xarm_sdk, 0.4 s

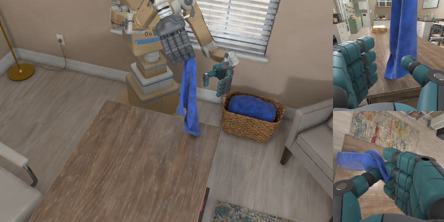R 776 -188 1302, 60 13 -79, 73 -49 48, 0, tips 0 -26 177, 43 0 182, 14 0 182, -14 0 182, -43 0 182. L 716 52 983, 56 -83 1, -83 -56 0, 51, tips 0 40 180, 43 -37 184, 14 -37 184, -14 -37 184, -43 -37 184. Camera 1728 -751 2145, -61 31 -73, 45 89 0
right.set_servo_cartesian([776.0, -187.7, 1301.8, 148.6, -22.7, 69.7])
right.set_gripper_position(1)
right.move_thumb(0.0, -26.1, 177.2)
right.move_index(42.7, -0.1, 182.2)
right.move_middle(14.2, 0.0, 182.2)
right.move_ring(-14.2, -0.1, 182.1)
right.move_little(-42.7, -0.1, 182.1)
left.set_servo_cartesian([715.7, 52.4, 982.9, 5.5, -89.2, 118.5])
left.set_gripper_position(278)
left.move_thumb(0.0, 40.0, 180.4)
left.move_index(42.7, -37.0, 183.7)
left.move_middle(14.2, -37.0, 183.7)
left.move_ring(-14.2, -37.0, 183.7)
left.move_little(-42.7, -37.0, 183.7)

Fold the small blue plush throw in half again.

right.set_servo_cartesian([776.9, -191.0, 1300.6, 144.2, -14.2, 83.0])
right.set_gripper_position(0)
right.move_thumb(0.0, -10.2, 171.7)
right.move_index(42.7, -6.7, 178.7)
right.move_middle(14.2, -6.4, 178.6)
right.move_ring(-14.2, -6.7, 178.7)
right.move_little(-42.7, -6.7, 178.7)
left.set_servo_cartesian([713.5, 47.4, 986.8, -2.2, -88.9, 125.5])
left.set_gripper_position(279)
left.move_thumb(0.0, 39.5, 180.3)
left.move_index(42.7, -36.3, 183.8)
left.move_middle(14.2, -36.3, 183.8)
left.move_ring(-14.2, -36.3, 183.8)
left.move_little(-42.7, -37.7, 183.7)
